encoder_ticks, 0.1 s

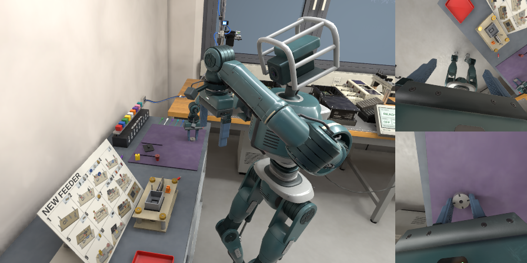R joints 49 112 -103 105 -85 37 -91, 148 -580 22, 1 0 -100, 98 -20 0, 37. L joints 119 27 -76 88 -63 115 -109, 403 105 476, 0 0 -100, 0 -100 0, 110. Torso joints 451. Base. Camera 721 656 824, -39 -79 -48, -91 41 5
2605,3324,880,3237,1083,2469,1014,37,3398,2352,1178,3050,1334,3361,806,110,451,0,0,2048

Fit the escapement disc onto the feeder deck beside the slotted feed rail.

2605,3348,902,3254,1089,2492,1007,27,3398,2353,1178,3051,1334,3361,806,110,451,0,0,2048
